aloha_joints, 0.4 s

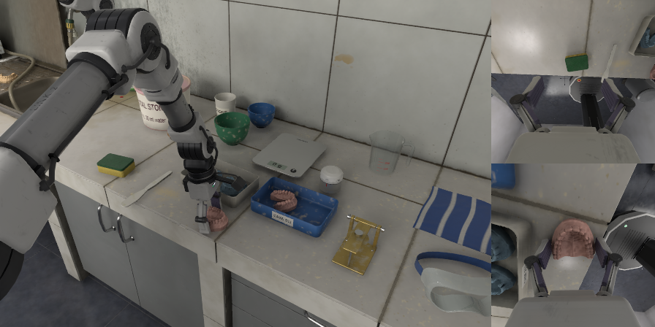R joints 113 -16 87 -2 -24 90, 587 -157 13, 4 -12 -99, -96 -28 0, 75. L joints 127 0 67 0 -60 0, 680 249 248, 0 0 -100, 0 -100 0, 96. Torso joints 630. Camera 13 -633 676, 70 45 -55, 54 -84 0
[2.223, 0.000, 1.162, -0.001, -1.056, 0.002, 1.00, 1.964, -0.278, 1.523, -0.040, -0.418, 1.579, 0.78, 0.630]

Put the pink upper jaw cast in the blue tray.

[2.224, 0.000, 1.164, -0.001, -1.055, 0.001, 1.00, 2.007, -0.284, 1.541, -0.010, -0.443, 1.551, 0.67, 0.630]
